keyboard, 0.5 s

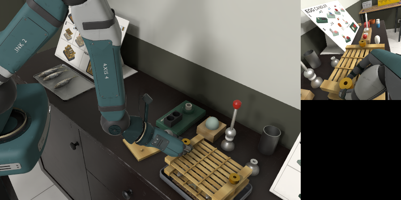R 107 635 637, 53 60 60, 68 13 -72, 12, tips 15 27 124, 15 64 126, 6 45 63. Base. Camera 1597, 0 60 80, 100 -1 0

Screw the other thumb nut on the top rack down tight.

> d1 r1 w1 k17 q14 j14 z12 thumb -1 -15 2 index 0 15 2 middle 0 0 6
